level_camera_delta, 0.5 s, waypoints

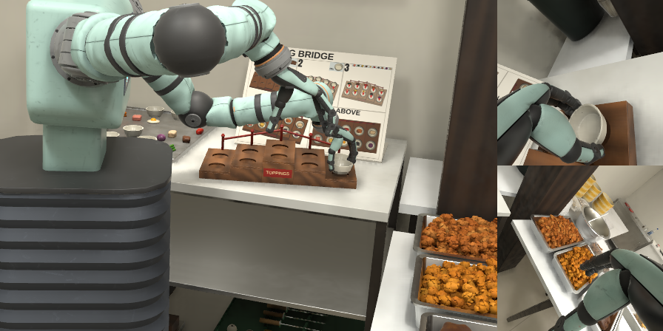R 103 357 1218, 0 100 0, 100 0 8, 81, tips 13 -10 103, 18 89 104, 3 89 105. L 257 595 1722, 0 100 0, -81 0 -59, 46, tips 13 -9 104, 18 -68 106, 4 -68 105. Base. Camera 641, 1 33 94, 100 -4 0

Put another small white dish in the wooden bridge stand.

R500500500 L501507499500500500486t501490499i500506499m501504499 B500500500
